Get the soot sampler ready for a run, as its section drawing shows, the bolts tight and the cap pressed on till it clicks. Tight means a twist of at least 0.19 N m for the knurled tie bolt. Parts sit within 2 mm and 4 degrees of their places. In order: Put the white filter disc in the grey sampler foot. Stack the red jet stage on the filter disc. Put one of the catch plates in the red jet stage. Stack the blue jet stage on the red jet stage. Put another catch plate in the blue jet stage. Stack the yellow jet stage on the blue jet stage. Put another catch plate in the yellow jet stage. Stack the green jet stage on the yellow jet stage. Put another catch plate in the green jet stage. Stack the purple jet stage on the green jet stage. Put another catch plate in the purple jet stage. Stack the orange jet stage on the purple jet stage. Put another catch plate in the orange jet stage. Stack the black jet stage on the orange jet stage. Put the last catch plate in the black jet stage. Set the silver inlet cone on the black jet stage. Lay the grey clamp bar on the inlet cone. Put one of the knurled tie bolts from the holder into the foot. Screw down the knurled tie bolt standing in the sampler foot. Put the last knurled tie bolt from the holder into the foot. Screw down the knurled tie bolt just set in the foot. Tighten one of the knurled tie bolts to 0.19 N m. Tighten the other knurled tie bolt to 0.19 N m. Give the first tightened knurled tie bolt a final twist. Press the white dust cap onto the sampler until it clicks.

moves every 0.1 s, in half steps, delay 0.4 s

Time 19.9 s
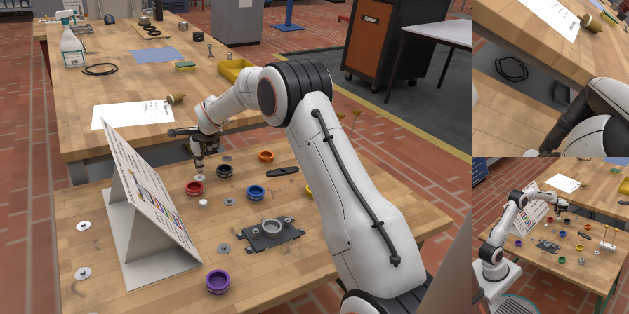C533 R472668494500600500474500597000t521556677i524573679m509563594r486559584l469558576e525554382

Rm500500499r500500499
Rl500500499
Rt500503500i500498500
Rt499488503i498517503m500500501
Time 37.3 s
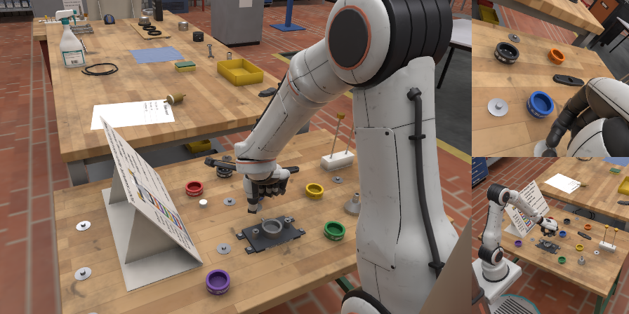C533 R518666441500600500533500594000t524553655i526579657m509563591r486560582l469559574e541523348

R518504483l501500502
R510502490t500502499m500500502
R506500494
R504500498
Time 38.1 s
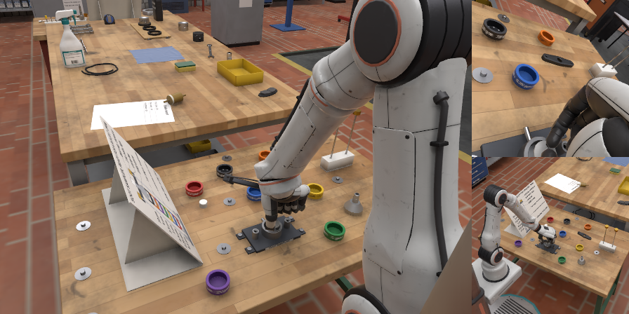C533 R529669429500600500534500594000t525553655i526579657m509562596r486559585l470558577e545520343

R500510500
R500510500
R500510500
R500508500
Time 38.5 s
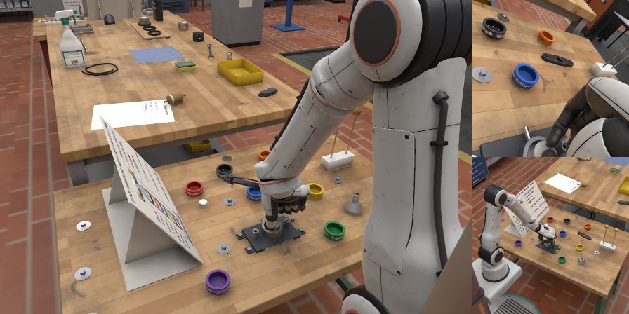C533 R529669430500600500534500594000t525553655i526579657m509563596r486559585l470558577e545521343

R499508498
R501506497
R502504499
R502504499
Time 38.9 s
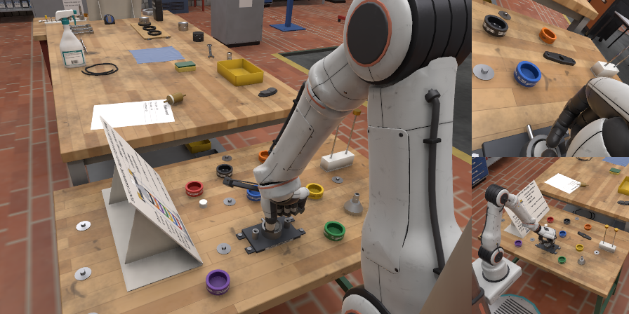C533 R529672430500600499534500594000t525552655i526579657m509563596r486559585l470558577e544522345

R502504499
hold
R501502497
hold
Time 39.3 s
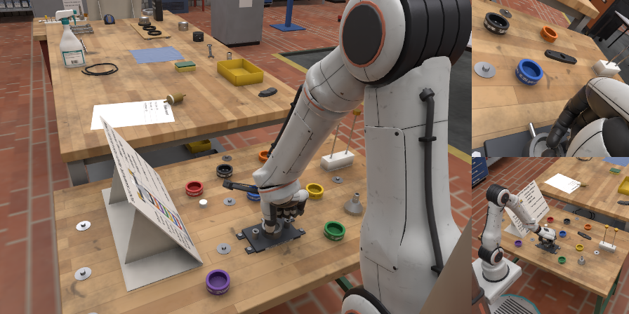C533 R529673430500600499534500594000t524552655i526579657m509563596r486559585l470558577e544522347

Rt500503499i501496498
Rt500504499m500500499r500500499l500500499
Rt500503499i500497498
Rt500501499i500499500l500500499
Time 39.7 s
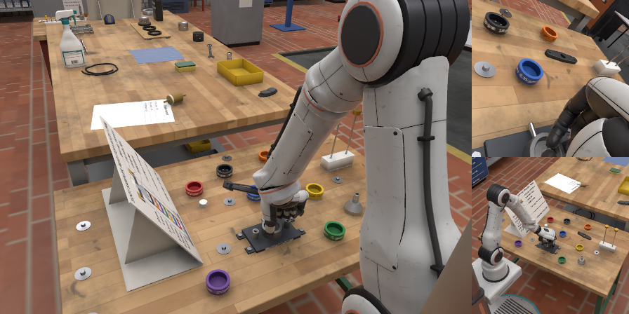C533 R529674430500600500534500594000t524552655i526579657m509563596r486559585l470558577e543522347

Rt501500499i500501500m500500501r500500501l500500501
Rt501499499i500502500m500500501r500500501
Rt500498500i499503501
Rt500497500i499504501
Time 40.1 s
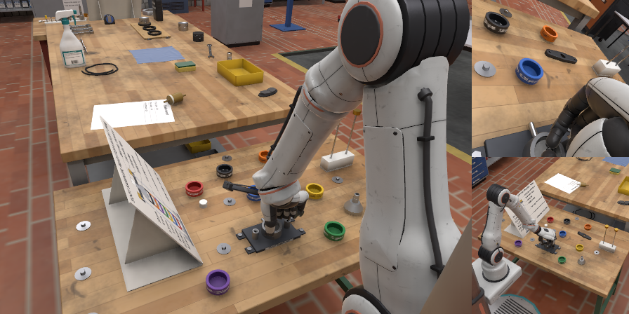C533 R529674430500600500534500594000t524552655i526578656m509563595r486559585l470558577e543522347

hold
Rt500497500i499504501
Ri499504501
Rt500498501
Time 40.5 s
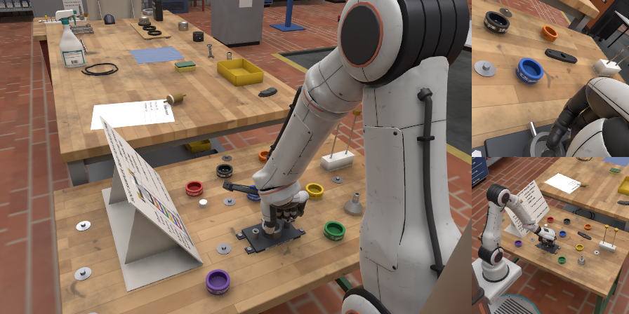C533 R529674430500600500534500594000t525551654i526579656m509562596r486559585l469558577e543522347

Rt500498501i499504501
Ri499504502
Ri499504502
Rt500497502
R501496502i499505503
R501490502
R501480502
R501472502t499500500
R502470499t500503499i500499499m500500503r500500503l500500502
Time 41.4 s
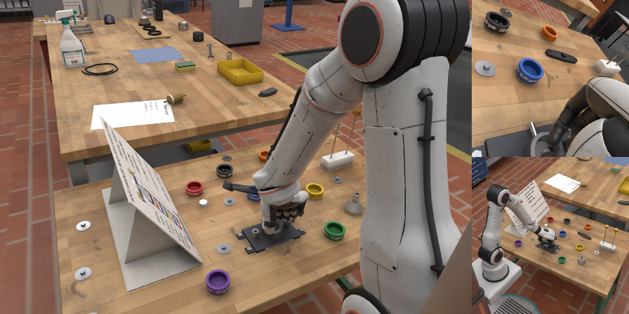C533 R529674429500600500534500594001t525549654i526581656m509563596r486559585l469558577e543522347

R502472499i500498498
R502478499m500500503l500500502
R502486499i500498499m499500503r500500503l500500502
R502492499m499500503l500500502
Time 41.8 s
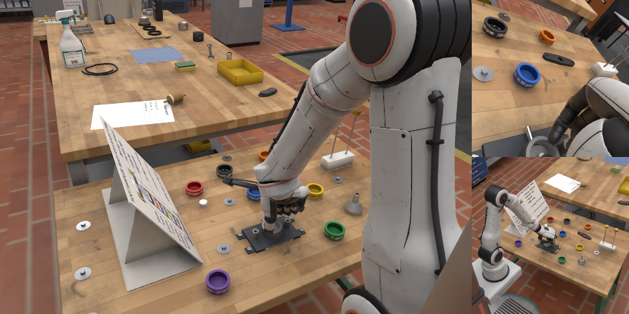C533 R529670430500600500534500594006t524547656i525586659m509562596r486559585l469558577e545521344

Rm500500503r500500503l500500502
Rm500500503r500499502l500500502
Rm500500503r500499502
R500500500t500497500i500503500m500500503l501499501
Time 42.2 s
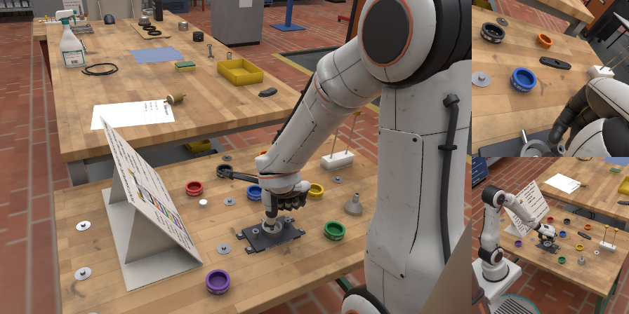C533 R529666430500600500534500594002t524549655i525584657m509562600r486559589l469557580e546520340

R493496504t500491500i499508500r500499502l501498502
R486490508500498500500t499486501i498513500m500500502
R473482517500496500500t498483504i497516503
R459478529500496500500t497486509i498511506
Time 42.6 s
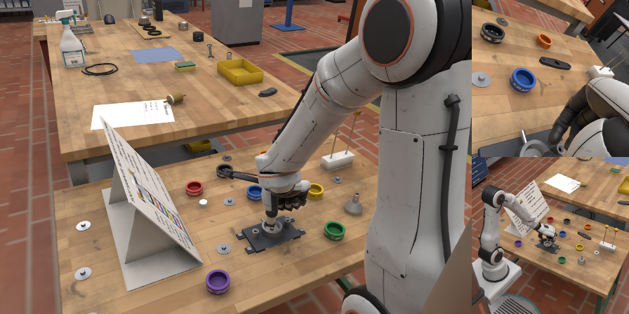C533 R529666430500600500534500594002t525550655i525584657m509562603r486558592l469557583e546519340

R444478540500494500500i498508507
R435482547500490500500i499505505
R428486551500488500500
R426492552501486502500i500501501
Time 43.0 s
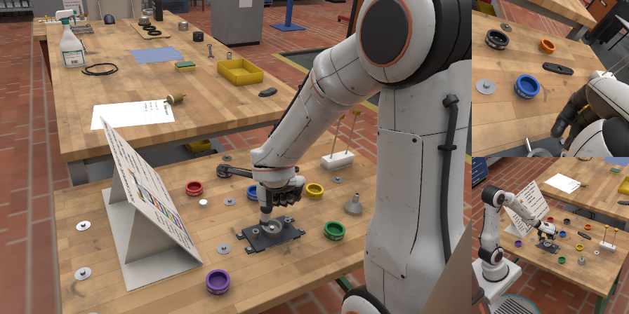C533 R524663433500600500532500595026t523533657i523600659m509562606r486557594l470555584e546520340

R429496553501486502500t500499500
R431498552501486502500t500499500
R429496553501484502500
R431496554503486501500
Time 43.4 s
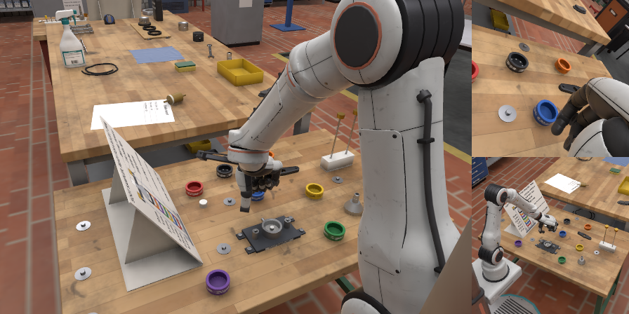C533 R510660443501600499526501597035t521528664i522606665m509562606r486557594l470555584e541522345

R430496555504486503500
R430500555502486504500
R431504554502486504500
R434508550503488501500
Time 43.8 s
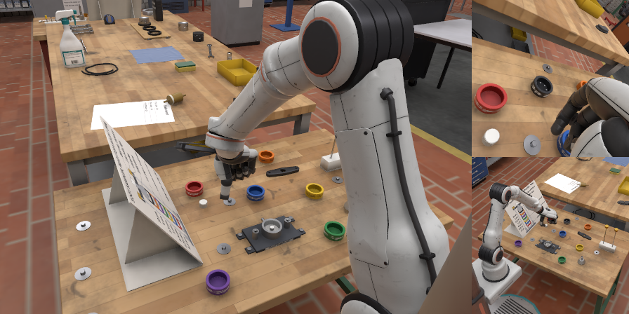C533 R494660455501600499515501599035t522527664i522606665m509562606r486557594l470555584e534527354

R444514543503490501500
R453518535504492503500
R472514524
R484508513
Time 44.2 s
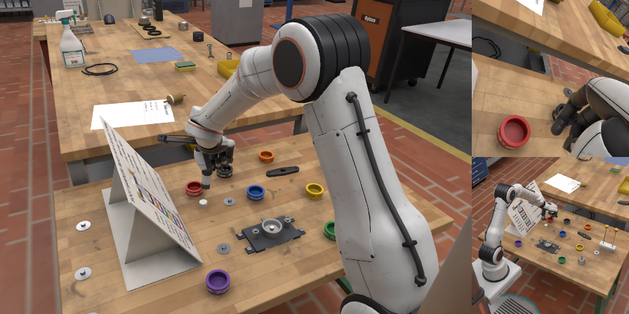C533 R479661466501600499505501600035t522527664i522606665m509562606r486557594l470555584e527534363

R494502506501500502500
hold
hold
hold
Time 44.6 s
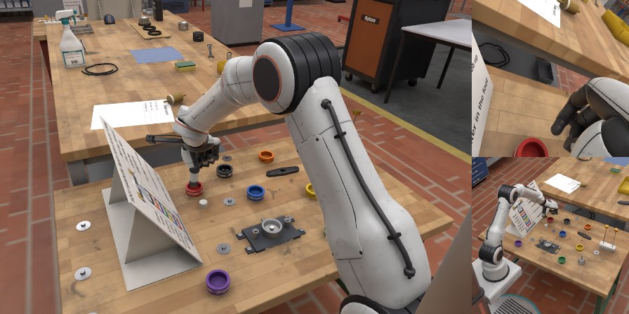C533 R470665473501600499500501600035t522527664i522606665m509562606r486557594l470555584e522542369

hold
hold
Rt501496504i499505505
Rt501484510i498519511
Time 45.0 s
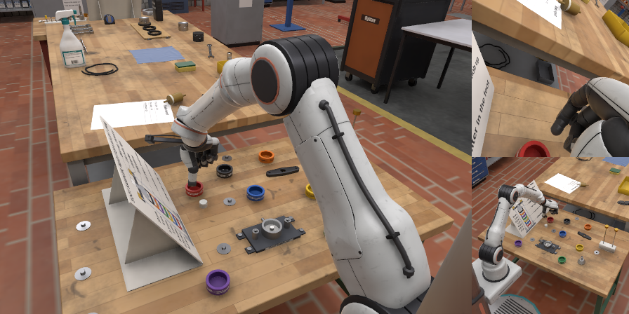C533 R469665474501600499500501600035t522527664i522606665m509562606r486557594l470555584e521543370

Rt498471512i500528512
Rt498469508i501530506
Rt497475501
Rt504486499i501510499
Rt501493499i500506499
hold
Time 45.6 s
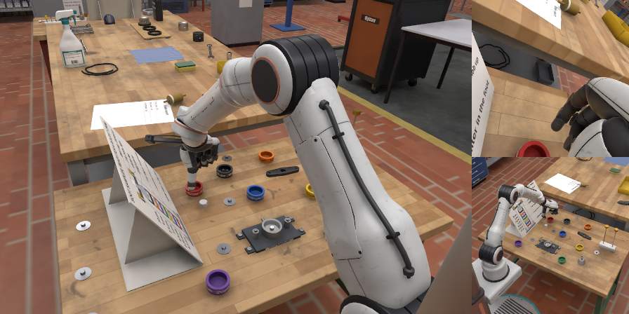C533 R469665474501600500500500600061t522511674i520626676m509562606r486557594l470555584e521543370

hold
R503504501t500504501i500497501
R503510501t500509501i500492501
R503514501t500514501i500488501
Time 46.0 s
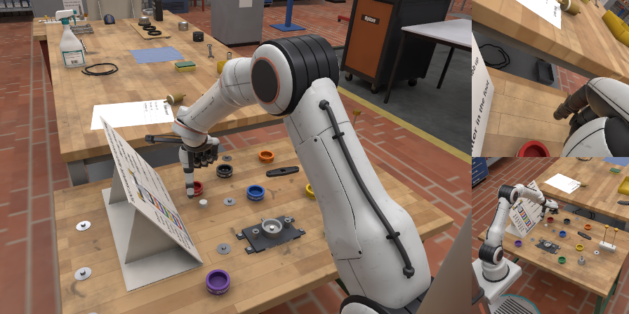C533 R469665474501600500500500600098t522485675i521647677m509562606r486557594l470555584e521543370

R500514500t500513500i500488500
R502516499t500511500i500489500
R502518499t500512500i500488500
R502516499t500514500i500488500
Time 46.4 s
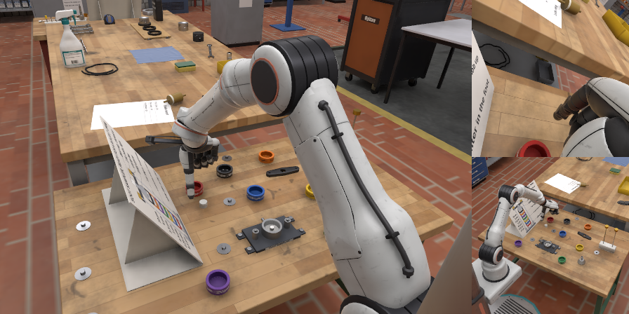C533 R469666474501600499500501600092t522489676i521643678m509562606r486557594l470555584e521543370

R500514500t500512500i500489500
R502514499t500504500i500497500
R502514499t500503500i500496500m500500499r500500499
R502510499t499500500i500498500m499500500r499500500
